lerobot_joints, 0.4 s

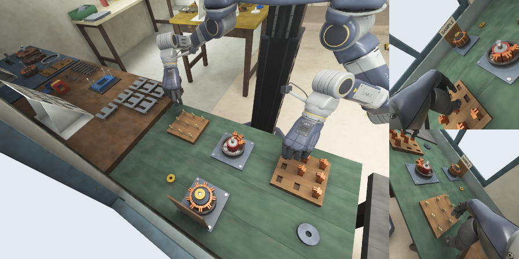R joints 103 58 -77 127 79 -82 -13, 345 -296 929, 0 0 -100, 87 50 0, 52, tips 15 14 124, 24 81 126, 6 80 125, -10 40 66, -21 39 59. L joints 69 46 -82 129 34 -90 27, 408 193 899, 2 6 -100, -97 23 -1, 8, tips 15 -30 124, 15 -63 126, 6 -43 74, -10 -40 66, -22 -39 59. Torso joints 530. Base. Camera 780 165 1441, -46 -45 -77, -53 83 -17
{"right_j1.pos": 102.6, "right_j2.pos": 58.3, "right_j3.pos": -76.7, "right_j4.pos": 126.9, "right_j5.pos": 78.6, "right_j6.pos": -82.0, "right_j7.pos": -12.9, "right_grip.pos": 54, "right_thumb_x.pos": 15.0, "right_thumb_y.pos": 13.8, "right_thumb_z.pos": 124.0, "right_index_x.pos": 23.7, "right_index_y.pos": 80.8, "right_index_z.pos": 125.6, "right_middle_x.pos": 6.4, "right_middle_y.pos": 80.5, "right_middle_z.pos": 125.3, "right_ring_x.pos": -9.6, "right_ring_y.pos": 39.9, "right_ring_z.pos": 65.9, "right_little_x.pos": -21.5, "right_little_y.pos": 38.8, "right_little_z.pos": 59.1, "left_j1.pos": 69.1, "left_j2.pos": 46.5, "left_j3.pos": -81.7, "left_j4.pos": 129.5, "left_j5.pos": 34.4, "left_j6.pos": -90.3, "left_j7.pos": 26.7, "left_grip.pos": 9, "left_thumb_x.pos": 14.9, "left_thumb_y.pos": -29.9, "left_thumb_z.pos": 124.4, "left_index_x.pos": 15.4, "left_index_y.pos": -63.3, "left_index_z.pos": 125.8, "left_middle_x.pos": 5.9, "left_middle_y.pos": -43.1, "left_middle_z.pos": 73.8, "left_ring_x.pos": -9.8, "left_ring_y.pos": -40.4, "left_ring_z.pos": 66.3, "left_little_x.pos": -21.6, "left_little_y.pos": -39.4, "left_little_z.pos": 59.5, "t1.pos": 529.7, "forward.pos": 0.0, "left.pos": 0.0, "turn_left.pos": 0.0}

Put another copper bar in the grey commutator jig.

{"right_j1.pos": 102.6, "right_j2.pos": 58.2, "right_j3.pos": -76.9, "right_j4.pos": 126.8, "right_j5.pos": 78.5, "right_j6.pos": -82.0, "right_j7.pos": -13.0, "right_grip.pos": 54, "right_thumb_x.pos": 15.1, "right_thumb_y.pos": 14.5, "right_thumb_z.pos": 124.1, "right_index_x.pos": 23.7, "right_index_y.pos": 80.7, "right_index_z.pos": 125.6, "right_middle_x.pos": 6.3, "right_middle_y.pos": 80.5, "right_middle_z.pos": 125.3, "right_ring_x.pos": -9.6, "right_ring_y.pos": 39.9, "right_ring_z.pos": 65.8, "right_little_x.pos": -21.0, "right_little_y.pos": 38.9, "right_little_z.pos": 58.5, "left_j1.pos": 77.3, "left_j2.pos": 42.4, "left_j3.pos": -82.9, "left_j4.pos": 126.7, "left_j5.pos": 30.6, "left_j6.pos": -88.9, "left_j7.pos": 29.3, "left_grip.pos": 9, "left_thumb_x.pos": 15.2, "left_thumb_y.pos": -30.1, "left_thumb_z.pos": 124.4, "left_index_x.pos": 15.3, "left_index_y.pos": -63.7, "left_index_z.pos": 125.9, "left_middle_x.pos": 5.8, "left_middle_y.pos": -43.0, "left_middle_z.pos": 73.8, "left_ring_x.pos": -9.9, "left_ring_y.pos": -39.8, "left_ring_z.pos": 65.6, "left_little_x.pos": -21.5, "left_little_y.pos": -39.4, "left_little_z.pos": 58.9, "t1.pos": 530.4, "forward.pos": -0.2, "left.pos": 0.2, "turn_left.pos": 0.0}
